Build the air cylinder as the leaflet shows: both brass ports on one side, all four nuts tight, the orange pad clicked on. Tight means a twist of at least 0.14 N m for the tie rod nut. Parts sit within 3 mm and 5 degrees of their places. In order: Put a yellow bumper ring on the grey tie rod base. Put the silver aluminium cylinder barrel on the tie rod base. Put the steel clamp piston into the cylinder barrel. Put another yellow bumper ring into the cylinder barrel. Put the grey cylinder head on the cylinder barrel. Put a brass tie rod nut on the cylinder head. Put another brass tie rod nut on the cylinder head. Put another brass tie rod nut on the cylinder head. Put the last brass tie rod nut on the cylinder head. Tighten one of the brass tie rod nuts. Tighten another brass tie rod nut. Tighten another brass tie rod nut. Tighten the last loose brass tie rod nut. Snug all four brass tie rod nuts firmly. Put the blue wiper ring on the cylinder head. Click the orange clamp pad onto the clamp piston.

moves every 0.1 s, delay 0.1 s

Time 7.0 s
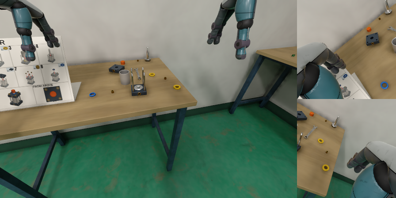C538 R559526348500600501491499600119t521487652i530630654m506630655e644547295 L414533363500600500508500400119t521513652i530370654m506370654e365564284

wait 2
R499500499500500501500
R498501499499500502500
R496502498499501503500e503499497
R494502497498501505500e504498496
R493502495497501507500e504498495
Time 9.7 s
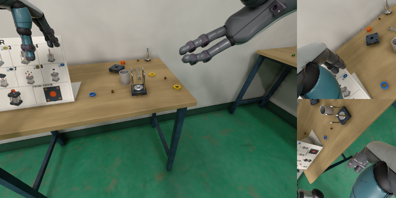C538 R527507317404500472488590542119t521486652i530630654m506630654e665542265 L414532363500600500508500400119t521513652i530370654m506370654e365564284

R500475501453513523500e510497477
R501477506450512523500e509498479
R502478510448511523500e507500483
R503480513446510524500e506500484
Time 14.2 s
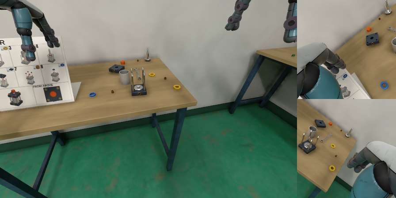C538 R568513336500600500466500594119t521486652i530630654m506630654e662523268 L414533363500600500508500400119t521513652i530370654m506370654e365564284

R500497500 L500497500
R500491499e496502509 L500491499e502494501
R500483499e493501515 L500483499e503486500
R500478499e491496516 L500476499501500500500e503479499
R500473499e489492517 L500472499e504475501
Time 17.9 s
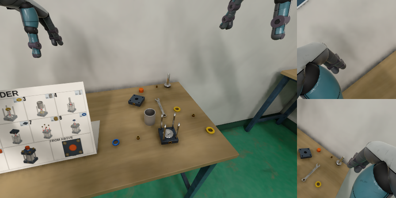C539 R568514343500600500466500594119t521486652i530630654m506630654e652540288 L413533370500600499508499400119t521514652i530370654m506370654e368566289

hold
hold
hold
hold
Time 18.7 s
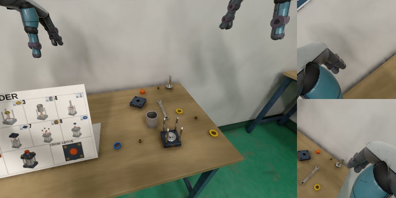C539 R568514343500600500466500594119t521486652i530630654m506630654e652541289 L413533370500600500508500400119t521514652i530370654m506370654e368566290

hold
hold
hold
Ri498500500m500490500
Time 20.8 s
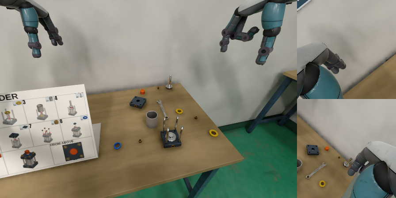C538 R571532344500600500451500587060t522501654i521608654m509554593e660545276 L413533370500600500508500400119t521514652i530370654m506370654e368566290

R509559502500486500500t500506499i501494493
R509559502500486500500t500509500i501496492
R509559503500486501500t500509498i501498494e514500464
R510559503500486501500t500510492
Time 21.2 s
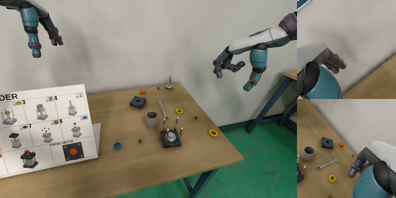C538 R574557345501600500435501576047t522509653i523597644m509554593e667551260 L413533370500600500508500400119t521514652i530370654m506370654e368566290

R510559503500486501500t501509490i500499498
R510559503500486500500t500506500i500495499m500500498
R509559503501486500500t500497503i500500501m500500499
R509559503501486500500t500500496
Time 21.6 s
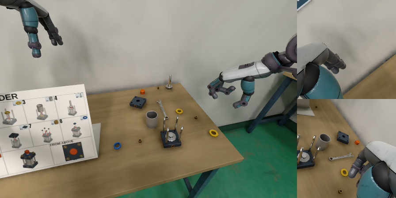C538 R578581346501600500421501561035t522519648i523594641m509554592e671551250 L413533370500600500508500400119t521514652i530370654m506370654e368566290

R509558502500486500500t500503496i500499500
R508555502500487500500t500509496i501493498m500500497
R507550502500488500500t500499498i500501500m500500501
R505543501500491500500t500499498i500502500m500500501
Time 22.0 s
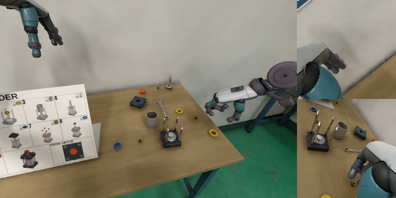C538 R581604347500600500410500544030t523523644i524591641m509554591e671555247 L413533370500600500508500400119t521514652i530370654m506370654e368566290

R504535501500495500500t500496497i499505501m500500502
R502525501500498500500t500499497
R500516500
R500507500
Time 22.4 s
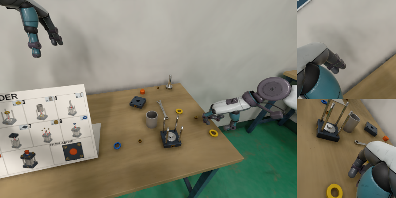C538 R582617347500600500407500538035t523519641i523596642m509554593e671559248 L413533370500600500508500400119t521514652i530370654m506370654e368566290

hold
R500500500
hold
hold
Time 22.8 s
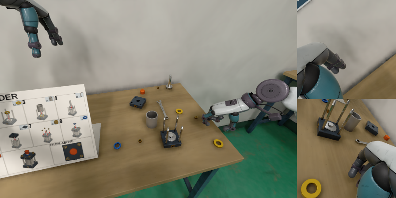C538 R582618347500600500407500538035t523519640i523596642m509554593e671560248 L413533370500600500508500400119t521514652i530370654m506370654e368566290

hold
R500494499
R500488496
R498487486
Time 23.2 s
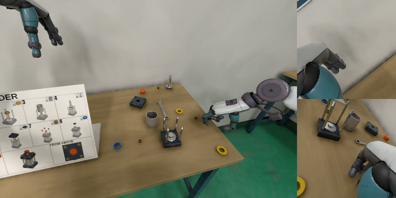C538 R582617347500600500407500538035t523519640i523596642m509554593e671559248 L413533370500600500508500400119t521514652i530370654m506370654e368566290

R496491473
R495493460
R495495455
R495502461
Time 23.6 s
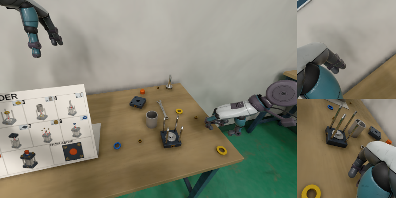C538 R581613335500600500407500538035t523519640i523596642m509554593e673551241 L413533370500600500508500400119t521514652i530370654m506370654e368566290

R496511472
R498515485
R500513495
R500507500
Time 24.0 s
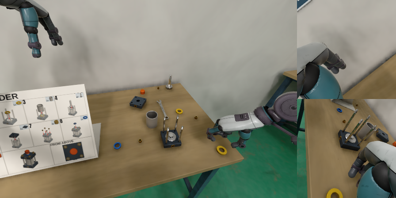C538 R579616325500600500407500538035t523519640i523596642m509554593e675540233 L413533370500600500508500400119t521514652i530370654m506370654e368566290

hold
R500500500
hold
R500501500t501502497i501499497
R501505500t500502500i500498500
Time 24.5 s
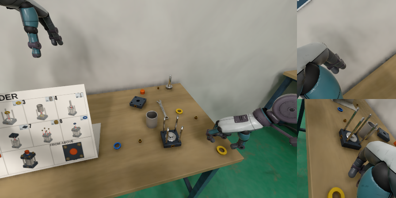C538 R579618325500600500407500538035t523519640i523596642m509554593e675541234 L413533370500600500508500400119t521514652i530370654m506370654e368566290

R501510499t501506499i501495499m500500498
R501516499t500501499i500499500m500500501
R501521499t500503499i500497498m500500499
R501523499t500505499i500495498m500500496
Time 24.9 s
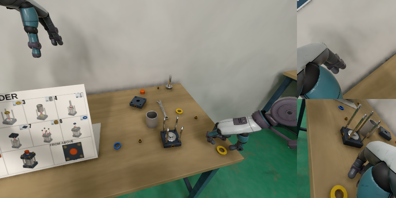C538 R580622325500600500407500538029t523524639i524592640m509554592e675542234 L413533370500600500508500400119t521514652i530370654m506370654e368566290

R500521500t501506499i501494498
R500515500t501497500i500503500m500500502
R500514499t501498500i500502500m500500502
R500514499t501499499i500502500m500500498
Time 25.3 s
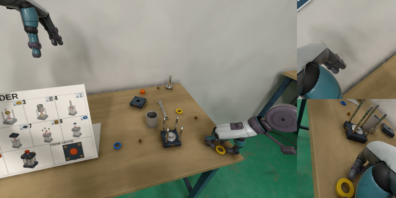C538 R580628325500600500408500538024t523527636i525588637m509554589e675544235 L413533370500600500508500400119t521514652i530370654m506370654e368566290

Rt501499500i500503501
Rt500498501m500500496
Ri499504503
R500510498m500500501
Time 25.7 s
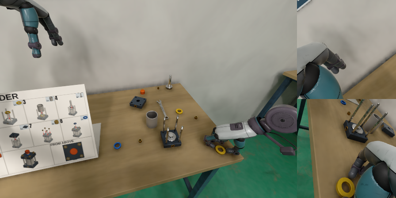C538 R580629325500600500408499538025t524526634i525589635m509554587e675544235 L413533370500600500508500400119t521514652i530370654m506370654e368566290

R501504496t500497502
R502498494t500503499i500498500m500500503
R501497494t501506498i501495499m500500501
Rt501509497i501492497m500500497
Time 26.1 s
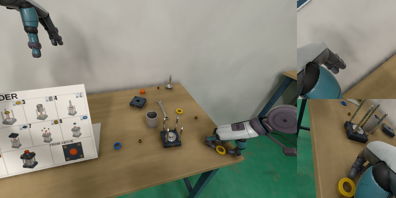C539 R580628323500600500408500538025t524526634i525589636m509554589e675542234 L413533370500600500508500400119t521514652i530370654m506370654e368566290

Rt501507498i501494498
Rt500497501i500501501m500500505
Rt500499500i500499500m500500506
Rt500502499i500496499m500500501
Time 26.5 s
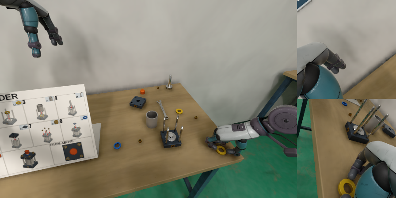C538 R580627323500600500407500538018t524531633i526585634m509554587e675542234 L413533370500600500508500400119t521514652i530370654m506370654e368566290

Rt500506498i501493498m500500496
Rt500499501i500501501m500500502
Rt500502500i500498500m500500503
Rt500505499i500496499m500500499
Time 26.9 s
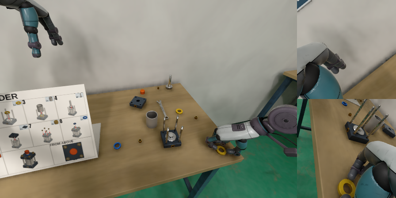C538 R580627323500600500407500538018t524530633i526584635m509554590e675542234 L413533370500600500508500400119t521514652i530370654m506370654e368566290

hold
Rt500506498i501494498m500500496
Ri501493498m500500496
Rt500507498m500500496
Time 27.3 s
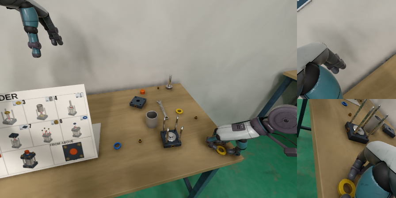C538 R580627323500600500407500538018t524531633i525584635m509554588e675542234 L413533370500600500508500400119t521514652i530370654m506370654e368566290

Rm500500496
hold
Rm500500496
hold
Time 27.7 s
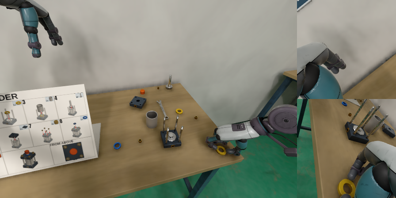C538 R580627323500600500407500538018t524531634i525584635m509554583e675542234 L413533370500600500508500400119t521514652i530370654m506370654e368566290

hold
R501500500m500501498
R501498500
R500495500
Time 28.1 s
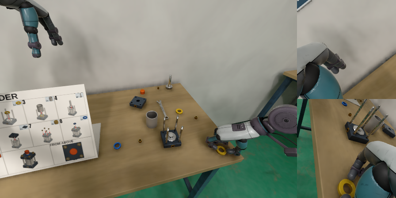C538 R580627323500600500407500538018t524531634i525584635m509555579e675542233 L413533370500600500508500400119t521514652i530370654m506370654e368566290

R499491500
R500488500
R500484500
R500481500
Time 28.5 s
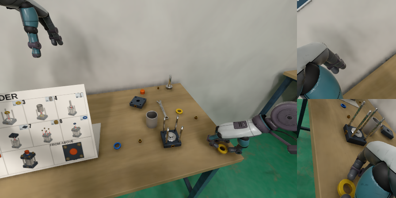C538 R580623323500600500407500538018t524531634i525584635m509555579e675540233 L413533370500600500508500400119t521514652i530370654m506370654e368566290

R499484500
R500489500
hold
hold
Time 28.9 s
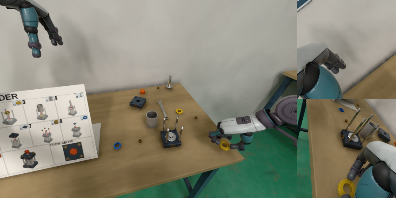C538 R580617323500600500407500538018t524531634i525584635m509555579e675538232 L413533370500600500508500400119t521514652i530370654m506370654e368566290

hold
hold
R500493500
R499483500
R498468501
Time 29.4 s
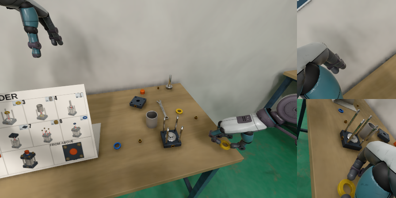C538 R580616323500600500407500538018t524531634i525584635m509555579e675537231 L413533370500600500508500400119t521514652i530370654m506370654e368566290

R495458501500499500500
R486453504500496500500
R475458506500493500500
R463470510499489500500e491552545
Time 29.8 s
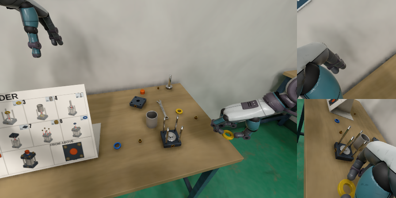C538 R576599324500600501406500535018t524531634i525584635m509555579e675536232 L413533370500600500508500400119t521514652i530370654m506370654e368566290

R455482512499487500500e483563558
R448489514499485500500e473565569
R446493514499485500500
R445493514500485500500
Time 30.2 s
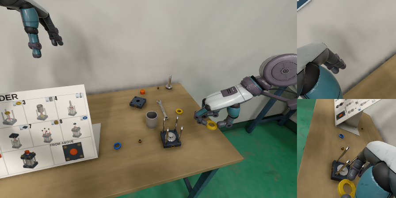C538 R558592329500600500401500517018t524531634i525584635m509555579e669559253 L413533371500600500508500400119t521514652i530370654m506370654e368566290

R445493513500485500500
R450493512500486500500
R456494511500488500500
R465496509501490500500e469509537
